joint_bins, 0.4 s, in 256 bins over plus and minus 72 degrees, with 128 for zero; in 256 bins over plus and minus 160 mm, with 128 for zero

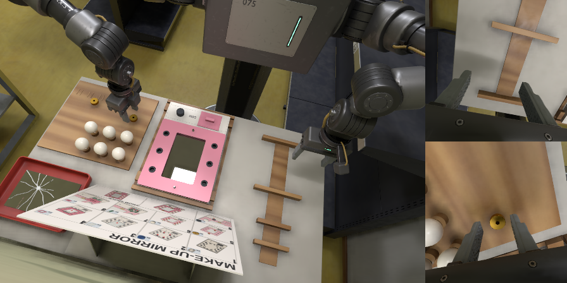R joints 113 60 -127 140 -71 -5 -92, 343 -367 44, -1 0 -100, -97 22 1, 43. L joints 117 30 -112 129 -70 13 4, 420 201 132, 0 0 -100, -5 -100 0, 74. Torso joints 660. Base. Camera 779 -81 767, -48 0 -88, -18 98 10

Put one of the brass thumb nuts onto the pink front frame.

122 125 129 127 129 124 109 100 128 128 128 128 128 128 128 172 128 128 128 128
